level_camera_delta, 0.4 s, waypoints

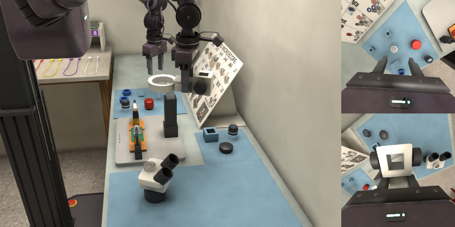R 47 387 861, 0 100 0, -28 0 -96, 44. L -70 502 1285, 0 100 1, -61 0 -80, 60. Base. Camera 655, 0 49 87, 100 1 0

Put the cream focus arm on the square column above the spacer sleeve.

R398497615500453500482 L500500501 B500500500
